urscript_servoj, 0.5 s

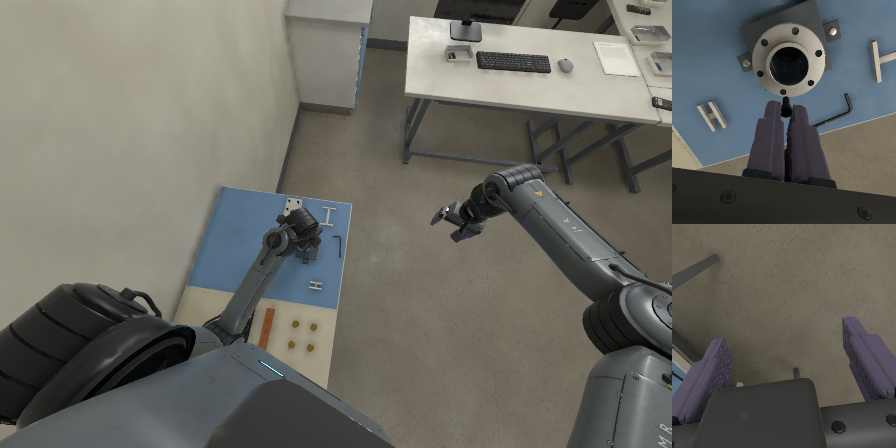R joints 84 21 -111 62 -67 6 134, 587 -195 232, 0 0 -100, 0 -100 0, 94. L joints -15 -3 -1 114 -22 -100 -78, 340 200 154, 0 1 -100, 98 -18 0, 8. Torso joints 648. Base. Camera 207 25 933, 29 16 -94, 47 -88 0
servoj([1.4693, 0.3615, -1.9377, 1.0859, -1.1697, 0.0995, 2.3331]) # right
rq_move(0) # right
servoj([-0.2570, -0.0566, -0.0128, 1.9864, -0.3916, -1.7436, -1.3696]) # left
rq_move(232) # left
set_torso([0.648])
set_base([0.000, 0.000, 0.0000])

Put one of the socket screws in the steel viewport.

servoj([-0.2645, -0.0466, -0.0309, 1.9692, -0.3917, -1.7191, -1.3493]) # left
rq_move(254) # left
set_base([0.000, 0.000, 0.0001])
